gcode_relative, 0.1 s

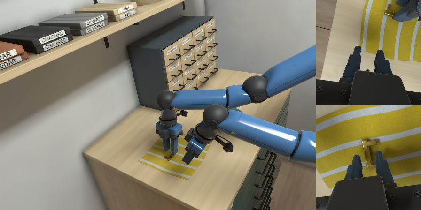R 723 -340 940, 7 7 -99, 70 -72 0, 27. L 675 -208 1004, 35 -31 -88, -66 -75 0, 28. Camera 790 439 1633, -5 -85 -52, -98 15 -15

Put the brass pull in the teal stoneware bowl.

T1 G91 G1 X0.4 Y0.6 Z-8.3 A0.0 B0.1 C0.2 S27.4
